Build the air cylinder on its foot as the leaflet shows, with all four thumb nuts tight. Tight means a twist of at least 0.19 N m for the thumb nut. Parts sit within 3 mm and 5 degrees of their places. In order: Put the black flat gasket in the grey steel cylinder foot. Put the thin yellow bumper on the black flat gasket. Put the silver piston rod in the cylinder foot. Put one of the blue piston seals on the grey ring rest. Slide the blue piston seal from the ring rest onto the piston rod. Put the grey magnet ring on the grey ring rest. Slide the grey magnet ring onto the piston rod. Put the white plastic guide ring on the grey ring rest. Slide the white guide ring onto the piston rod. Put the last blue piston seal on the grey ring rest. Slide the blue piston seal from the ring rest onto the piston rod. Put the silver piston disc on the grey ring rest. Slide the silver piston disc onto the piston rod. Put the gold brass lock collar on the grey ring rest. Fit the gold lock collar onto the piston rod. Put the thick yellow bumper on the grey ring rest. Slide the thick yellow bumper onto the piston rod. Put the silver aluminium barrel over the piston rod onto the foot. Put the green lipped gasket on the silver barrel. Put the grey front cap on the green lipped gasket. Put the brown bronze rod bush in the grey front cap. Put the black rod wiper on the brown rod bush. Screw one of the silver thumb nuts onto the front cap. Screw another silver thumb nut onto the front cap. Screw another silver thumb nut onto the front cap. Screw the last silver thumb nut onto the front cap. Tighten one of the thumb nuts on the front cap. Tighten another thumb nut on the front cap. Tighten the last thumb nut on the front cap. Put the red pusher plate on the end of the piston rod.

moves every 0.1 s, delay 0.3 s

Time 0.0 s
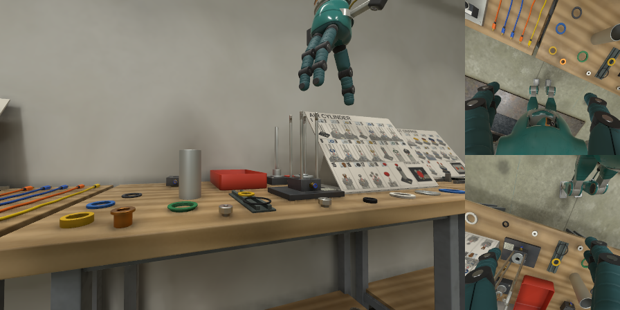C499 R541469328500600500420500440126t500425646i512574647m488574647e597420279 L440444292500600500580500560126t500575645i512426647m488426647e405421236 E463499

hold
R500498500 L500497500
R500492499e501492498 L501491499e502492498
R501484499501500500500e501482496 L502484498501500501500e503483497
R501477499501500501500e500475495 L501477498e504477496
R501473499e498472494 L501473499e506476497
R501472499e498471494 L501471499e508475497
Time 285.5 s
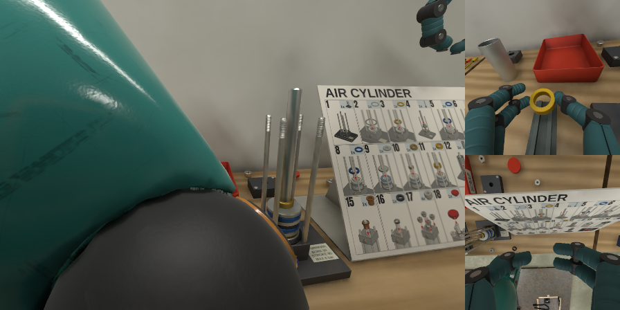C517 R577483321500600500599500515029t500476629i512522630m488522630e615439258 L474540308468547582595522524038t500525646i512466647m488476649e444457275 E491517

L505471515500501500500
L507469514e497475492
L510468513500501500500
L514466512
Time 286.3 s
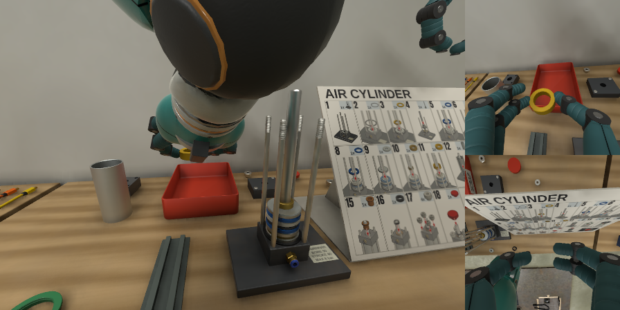C517 R577483321500600500599500515029t500476629i512522630m488522630e615439258 L482514319471547583595522521038t500525646i512466647m488476649e441438269 E491517

L530458494501502500500
L534460487e521478486
L536465481500501500500e525480485
L536474475500501500500
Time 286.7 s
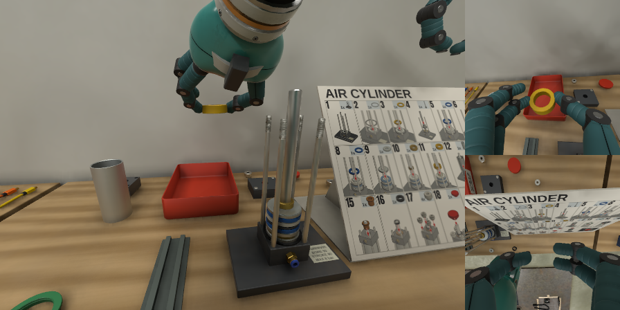C517 R577483321500600500599500515029t500476629i512522630m488522630e615439258 L493496320473547584596522518038t500525646i512466647m488476649e445429264 E491517

L533483473500501500500
L529497474500501500500
L525509477
L516520486
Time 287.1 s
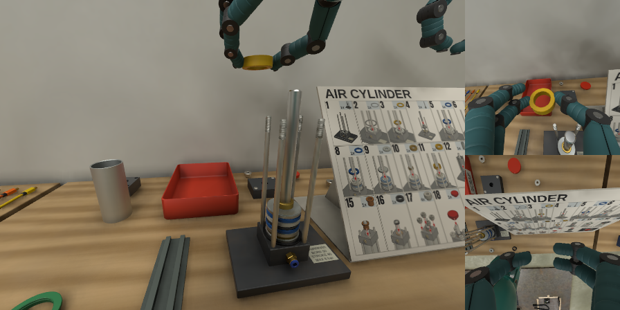C517 R577483321500600500599500515029t500476629i512522630m488522630e615439258 L508484310475547585596522517038t500525646i512466647m488476649e456423259 E491517

L506526495
L501526500
L500521501500501500500
L500512501
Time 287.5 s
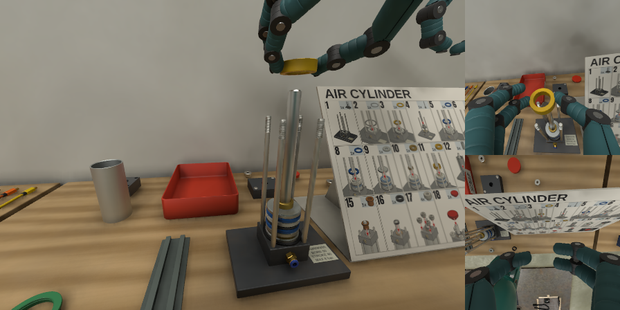C517 R577483321500600500599500515029t500476629i512522630m488522630e615439258 L515491303475547585596522516038t500525646i512466647m488476649e465427259 E491517

hold
hold
hold
hold
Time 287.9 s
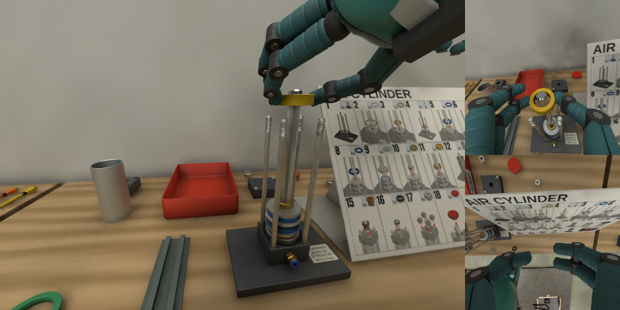C517 R577483321500600500599500515029t500476629i512522630m488522630e615439258 L515497303476546585596522516038t500525646i512466647m488476649e467430260 E491517

hold
L500500501
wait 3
L500501500498500500500
L500503500497500500500
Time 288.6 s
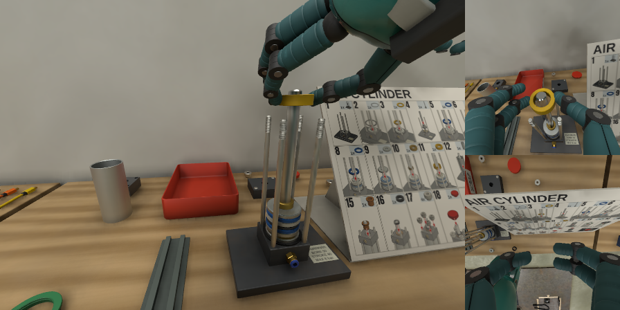C517 R577483321500600500599500515029t500476629i512522630m488522630e615439258 L515497304476547585596522515038t500525646i512466647m488476649e467430260 E491517

L499504501497500500500
L499505501
L500509500499500500500
L502514499
L501517500
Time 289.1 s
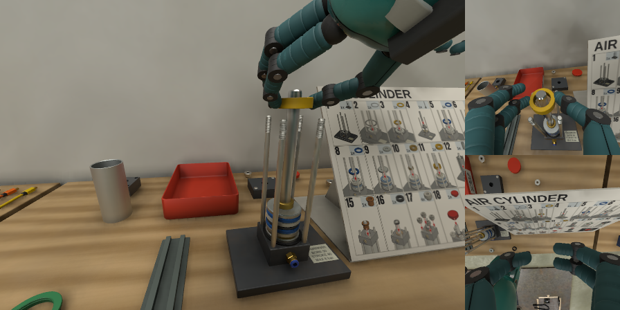C517 R577483321500600500599500515029t500476629i512522630m488522630e615439258 L515498304476550583596523515038t500525646i512466647m488476649e466430261 E491517

L500519501
L499523500
L500525500
L500526499
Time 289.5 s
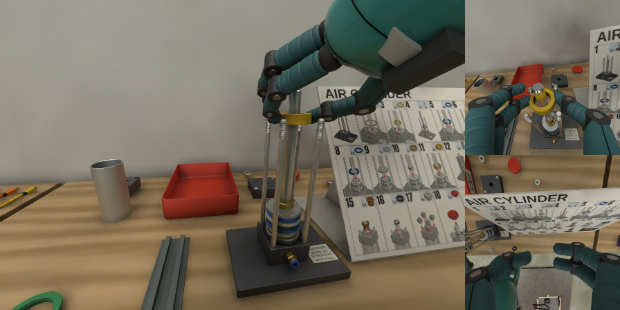C517 R577483321500600500599500515029t500476629i512522630m488522630e615439258 L515505304476550583596523515038t500525646i512466647m488476649e468435262 E491517

L499525499
L498522499
L499520500
L500518500
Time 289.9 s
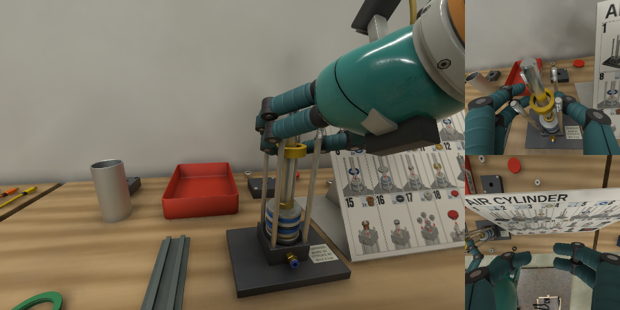C517 R577483321500600500599500515029t500476629i512522630m488522630e615439258 L515516304476550583596523515038t500525646i512466647m488476649e471442264 E491517

L501516500
L501513499
L500511499
L499506500
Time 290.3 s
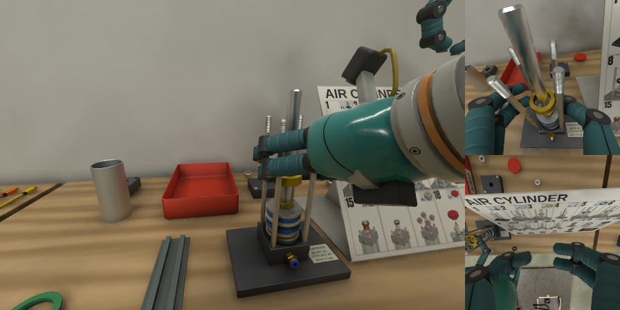C517 R577483321500600500599500515029t500476629i512522630m488522630e615439258 L515524304475550583596523515038t500525646i512466647m488476649e473447265 E491517

L500502500
hold
hold
hold
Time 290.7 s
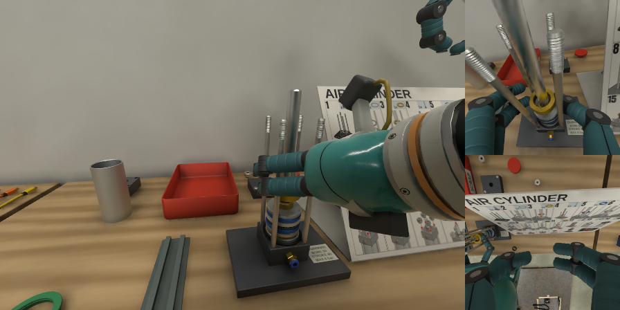C517 R577483321500600500599500515029t500476629i512522630m488522630e615439258 L515528303476550583596523515038t500525646i512466647m488476649e474449265 E491517

hold
L500502501
L500503501500500499500
L501504501
L500504501
L500504500
hold
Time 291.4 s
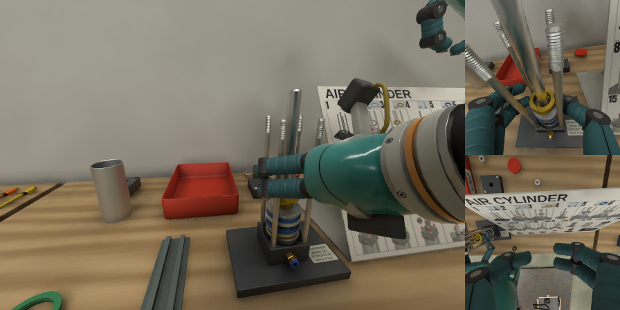C517 R577483321500600500599500515029t500476629i512522630m488522630e615439258 L515529304476550583596522515038t500525646i512466647m488476649e474450266 E491517

L500501500
L500501500
hold
L500501500
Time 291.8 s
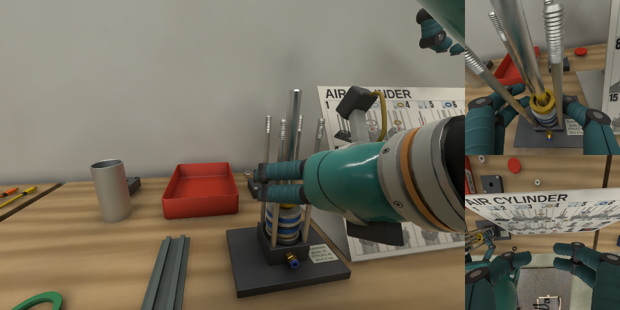C517 R577483321500600500599500515029t500476629i512522630m488522630e615439258 L515530304476550583596522515038t500525646i512466647m488476649e474451266 E491517

L500502500
L500502500
L500502500
L500502500
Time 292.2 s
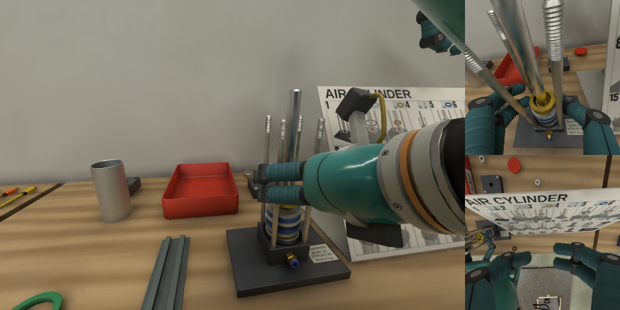C517 R577483321500600500599500515029t500476629i512522630m488522630e615439258 L515531304476550583596522515038t500525646i512466647m488476649e474451266 E491517

L500502500
L500502500
hold
hold
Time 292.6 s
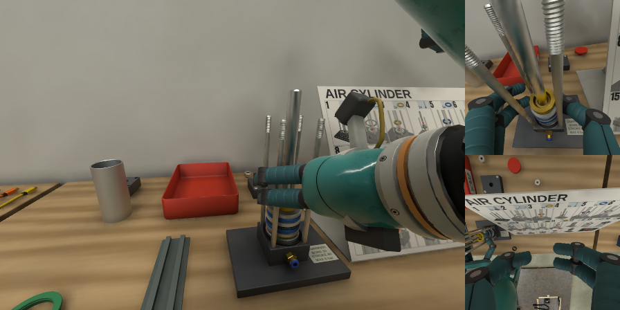C517 R577483321500600500599500515029t500476629i512522630m488522630e615439258 L515531304476550583596522515038t500525646i512466647m488476649e474452266 E491517

hold
Lt500501500m500505499
L499501499t500499500m500501500
L498500499t500501500i500498500m500498500
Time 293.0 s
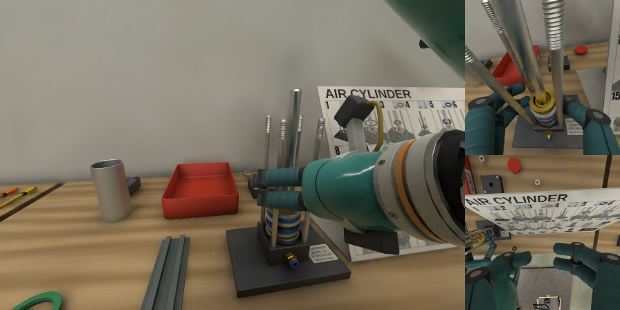C517 R577483321500600500599500515029t500476629i512522630m488522630e615439258 L515532304476550583596522515038t500525646i512466647m488476649e474452266 E491517

L499499499t500502500i500497500m500497500
L501498496t500503500i500495500m500496500
L502497492t500509500i500492500m500489499
L503496489t500516499i500485500m500482498
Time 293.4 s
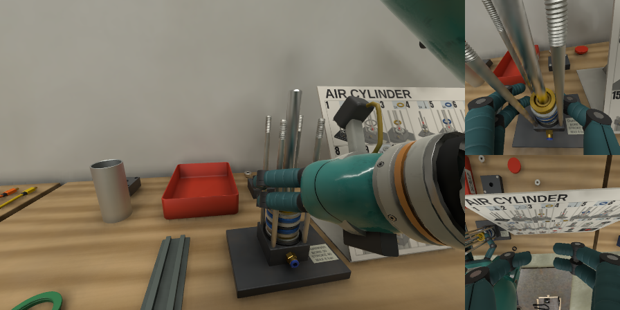C517 R577483321500600500599500515029t500476629i512522630m488522630e615439258 L515532304476550583596522514041t500528646i512465646m488475649e474452266 E491517

L504495488t500515499i500487500m500484498
L504495486i500493500
L504494484t500504500i500501500
L505493482i500504500m500499500
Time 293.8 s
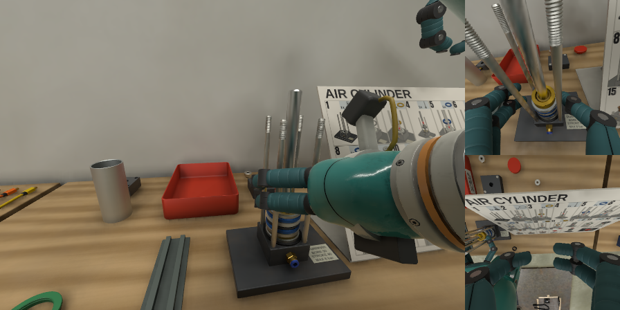C517 R577483321500600500599500515029t500476629i512522630m488522630e615439258 L516530300476550583596522515065t500540646i512454647m488461648e476451265 E491517

L506491481i500505500
L505489480499499500500
L502486481497499499500
L494481486494499498500
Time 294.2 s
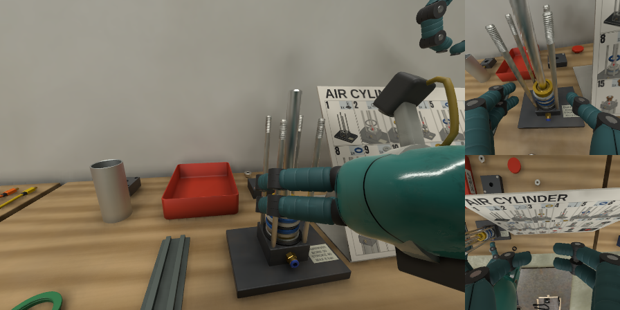C517 R577483321500600500599500515029t500476629i512522630m488522630e615439258 L518528293476550583597522514075t500546645i512452647m488455647e478449263 E491517

L485477492492499497500
L477477498490499497500
L471478503489498497500
L468479507487498496500
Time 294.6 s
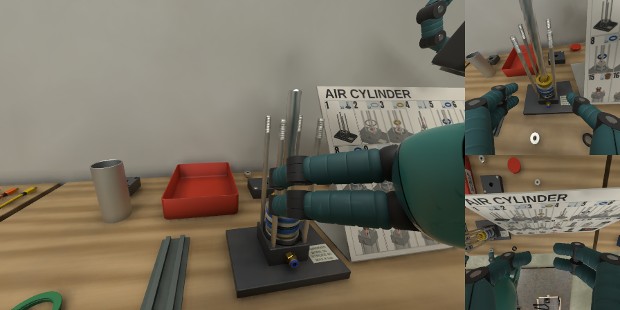C517 R577483321500600500599500515029t500476629i512522630m488522630e615439258 L517520286476556579597521514074t500546645i512455647m488455647e473443264 E491517

L466481511486498496500
L461483514485498495500
L457485516483498495500
L454487516482498494500
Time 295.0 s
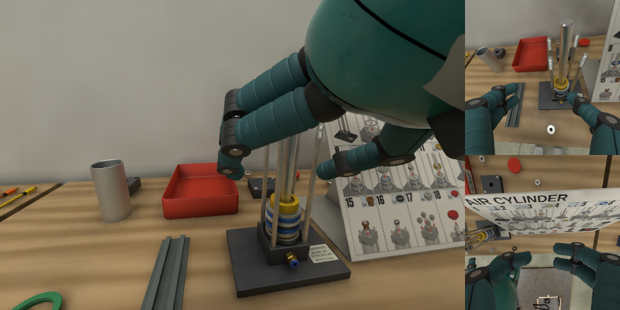C517 R577483321500600500599500515029t500476629i512522630m488522630e615439258 L504511287479570568598517513074t500546645i512455647m488455647e450436267 E491517

L453489516482497494500
L452493517481497493500
L451497517480497493500
L449502518481498493500
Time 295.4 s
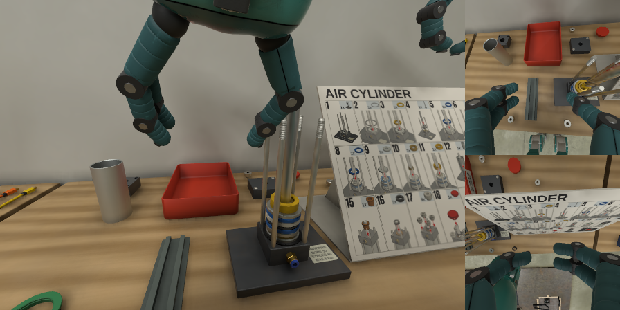C517 R577483321500600500599500515029t500476629i512522630m488522630e615439258 L485505293484587547599512512074t500546645i512455647m488455647e419436265 E491517

L448506518482498493500
L451510516484498494500
L457514514487498495500e479514491
L464519512491499496500
